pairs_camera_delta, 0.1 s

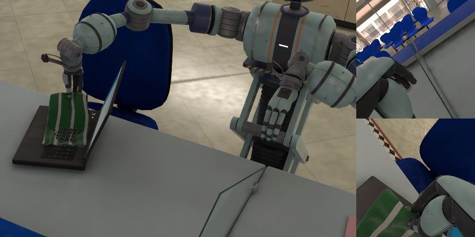R -377 -80 2072, -8 93 36, 1 -36 93, 0, tips 16 45 122, 21 58 125, 4 57 124, -12 54 122. L 274 36 1763, -15 91 38, 40 -29 87, 85, tips 15 3 124, 21 -97 126, 4 -97 125, -12 -97 122. Camera 1226, 6 -83 -55

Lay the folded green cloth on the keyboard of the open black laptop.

R: position x=+0 y=+0 z=+1 thumb thumb_x=+1 thumb_y=+12 thumb_z=-5 index index_x=-1 index_y=-9 index_z=-3 middle middle_x=+0 middle_y=-3 middle_z=-1 ring ring_x=+0 ring_y=+0 ring_z=+0 | L: position x=+0 y=+0 z=+0 grip=+1 thumb thumb_x=+0 thumb_y=+0 thumb_z=+0 index index_x=+0 index_y=+0 index_z=-1 middle middle_x=+0 middle_y=+0 middle_z=+0 ring ring_x=+0 ring_y=+0 ring_z=+0
